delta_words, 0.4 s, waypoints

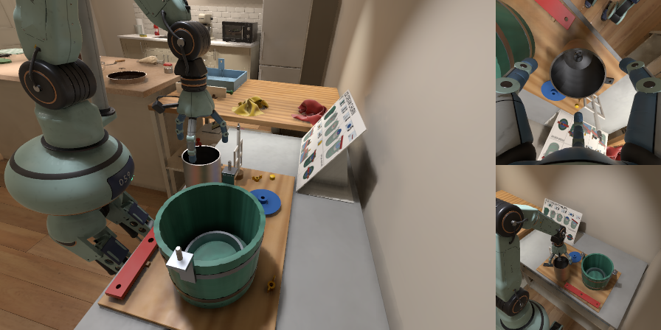R -123 306 555, 0 100 0, 6 0 100, 132, tips 0 -74 147, 64 37 147, -64 37 147. Base. Camera 1295, 2 56 83, 100 -4 0

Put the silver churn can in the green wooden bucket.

R right 5 down 43 away 1 ccw 1 open 1t500500500i501500500m499500500 B500500500
